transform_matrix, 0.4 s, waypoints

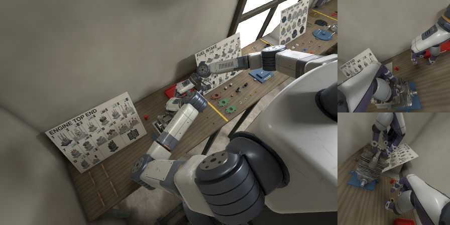R 541 -54 147, -1 24 -97, 27 94 23, 16, tips 23 25 125, 21 67 126, 7 44 74, -10 40 66, -21 39 60. L 452 45 220, 1 -1 -100, -95 -31 0, 10, tips 15 -29 124, 15 -65 126, 6 -43 74, -10 -40 66, -21 -39 60. Base. Camera 88 344 950, 44 -31 -84, -58 -82 0
right matrix: -0.963 0.270 -0.012 0.541 0.259 0.936 0.239 -0.054 0.075 0.227 -0.971 0.147; gripper: 0.016; thumb: 0.023 0.025 0.125; index: 0.021 0.067 0.126; middle: 0.007 0.044 0.074; ring: -0.010 0.040 0.066; little: -0.021 0.039 0.060
left matrix: 0.310 -0.951 0.006 0.452 -0.951 -0.310 -0.013 0.045 0.014 -0.002 -1.000 0.220; gripper: 0.010; thumb: 0.015 -0.029 0.124; index: 0.015 -0.065 0.126; middle: 0.006 -0.043 0.074; ring: -0.010 -0.040 0.066; little: -0.021 -0.039 0.060
base: 0.000 0.000 0.000

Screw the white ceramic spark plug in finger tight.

right matrix: -0.963 0.270 -0.011 0.541 0.259 0.936 0.239 -0.054 0.075 0.227 -0.971 0.147; gripper: 0.015; ring: -0.010 0.040 0.065
left matrix: 0.500 -0.866 0.001 0.451 -0.866 -0.500 0.004 0.045 -0.003 -0.003 -1.000 0.219; thumb: 0.016 -0.029 0.124; index: 0.015 -0.065 0.125
